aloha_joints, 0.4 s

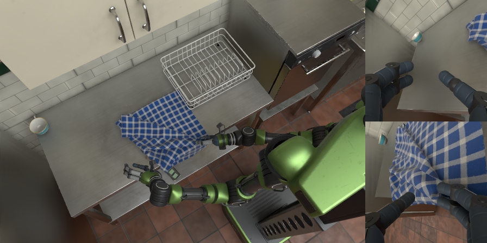R joints -52 2 84 118 -20 34, 432 283 944, 56 66 -49, 15 -67 -73, 31, tips 0 -25 146, 12 24 147, -12 23 147. L joints 65 7 111 43 -98 1, 448 639 1077, 84 45 -31, 9 -68 -73, 37, tips 0 27 146, 12 -26 147, -12 -26 146. Torso joints 698. Camera 12 596 2360, 36 -19 -91, -51 -86 -3
[1.130, 0.120, 1.935, 0.752, -1.707, 0.016, 0.29, 0.000, 0.027, 0.146, 0.012, -0.026, 0.147, -0.012, -0.026, 0.146, -0.915, 0.028, 1.467, 2.065, -0.355, 0.587, 0.25, 0.000, -0.025, 0.146, 0.012, 0.024, 0.147, -0.012, 0.023, 0.147, 0.698]

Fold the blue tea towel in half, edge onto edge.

[1.129, 0.120, 1.933, 0.751, -1.706, 0.015, 0.29, 0.000, 0.027, 0.146, 0.012, -0.026, 0.147, -0.012, -0.026, 0.146, -0.898, -0.073, 1.472, 2.089, -0.550, 0.328, 0.36, 0.000, -0.032, 0.145, 0.012, 0.031, 0.147, -0.012, 0.031, 0.147, 0.698]
